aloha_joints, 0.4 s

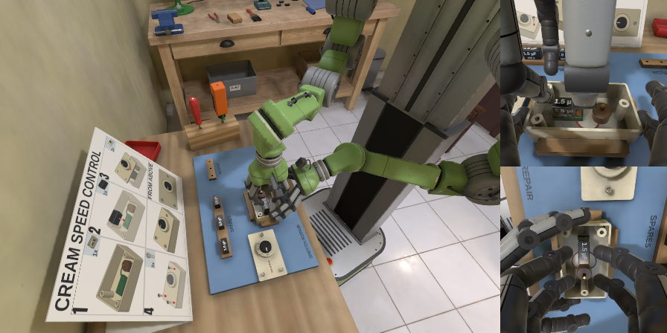R joints -28 -16 80 47 57 -145 101, 452 -2 90, 0 0 -100, 96 -27 0, 21, tips 18 -18 147, 18 18 147, -18 18 147, -18 -18 146. L joints -49 -47 41 98 -40 -46 160, 436 -17 61, 89 -26 -37, -28 -96 0, 126, tips 19 74 146, 18 -74 147, -18 -69 146, -18 69 145. Torso joints 710. Base. Camera 669 302 655, -31 -56 -77, -86 50 -2
[-0.855, -0.827, 0.714, 1.716, -0.693, -0.808, 2.793, 1.00, 0.019, 0.074, 0.146, 0.018, -0.074, 0.147, -0.018, -0.069, 0.146, -0.018, 0.069, 0.145, -0.486, -0.275, 1.393, 0.829, 1.003, -2.531, 1.770, 0.16, 0.018, -0.018, 0.147, 0.018, 0.018, 0.147, -0.018, 0.018, 0.147, -0.018, -0.018, 0.146, 0.710, 0.000, 0.000, 0.000]

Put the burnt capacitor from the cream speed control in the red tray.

[-0.853, -0.821, 0.707, 1.710, -0.699, -0.802, 2.798, 1.00, 0.019, 0.074, 0.147, 0.018, -0.073, 0.147, -0.018, -0.068, 0.146, -0.018, 0.067, 0.146, -0.485, -0.265, 1.308, 0.862, 0.942, -2.449, 1.715, 0.17, 0.018, -0.018, 0.147, 0.018, 0.019, 0.147, -0.018, 0.018, 0.147, -0.018, -0.018, 0.147, 0.710, 0.000, 0.000, 0.000]
